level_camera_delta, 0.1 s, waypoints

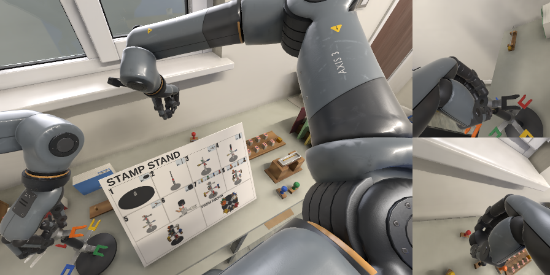R -135 366 478, 0 100 0, 30 0 95, 21, tips 16 28 123, 25 67 124, 6 65 124, -14 43 57. L -331 404 113, -2 100 -5, 43 5 90, 17, tips 16 -29 123, 25 -63 124, 6 -62 124, -14 -43 56. Base. Camera 623, 0 72 70, 100 0 0

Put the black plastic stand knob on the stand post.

R501500500500500500486t502514496i499492498m500493497r500500500 L501504500500500500486t501487496i499507498m500507497r500500500 B500500500
